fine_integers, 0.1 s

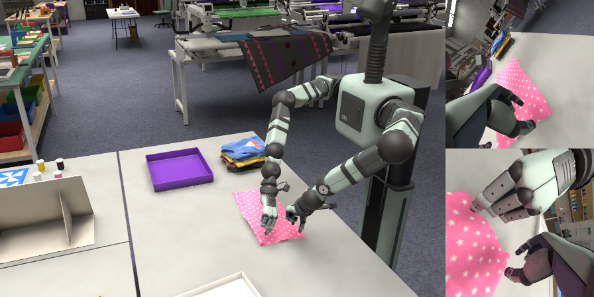R 545 163 52, 32 -4 -95, 13 99 0, 17, tips 12 19 105, 13 60 106, 5 37 62, -8 34 55. L 434 185 50, 0 0 -100, -10 100 0, 20, tips 12 -17 105, 13 -62 106, 6 -37 62, -8 -34 55. Base. Camera 989 1164 893, -26 -86 -44, -95 30 -3
54550,16321,5218,1786,28046,-301,1740,1220,1853,10456,1292,6027,10555,538,3680,6229,-808,3400,5530,43367,18548,4991,1541,-31334,19,2018,1236,-1677,10452,1264,-6244,10559,551,-3665,6248,-829,-3400,5526,0,0,0

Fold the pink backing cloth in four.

54908,17253,4316,1230,27895,-248,1715,1233,1835,10458,1249,6029,10560,535,3674,6191,-811,3399,5539,43489,18537,4300,743,-31444,29,1994,1248,-1654,10454,1194,-6246,10557,471,-3651,6231,-833,-3444,5472,-1,-11,0
